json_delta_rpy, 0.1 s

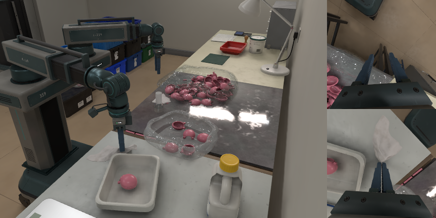R 574 -281 32, 0 0 -100, -53 85 0, 2. L 376 427 32, 0 0 -100, -62 79 0, 46. Camera 1004 -882 602, -36 79 -50, 91 41 0

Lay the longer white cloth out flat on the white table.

{"right": {"position": {"x": 0.0, "y": -0.1, "z": -0.6}, "grip": 0.07}, "left": {"position": {"x": -0.3, "y": -0.8, "z": -0.6}}}
